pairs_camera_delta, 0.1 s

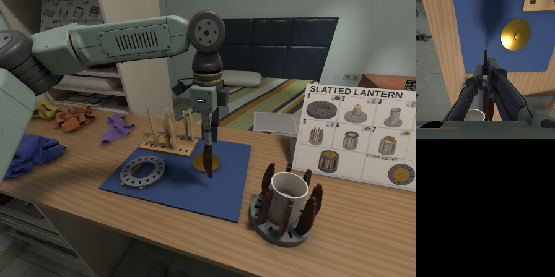R 2 -3 501, 2 82 57, 31 -54 78, 7. Base. Camera 1265, -2 -82 -57

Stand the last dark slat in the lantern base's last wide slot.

position x=+56 y=+26 z=-29 rotation rx=+0.0 ry=+0.0 rz=-0.3 grip=-7 | base forward=+0 left=+0 turn_left=+0.0
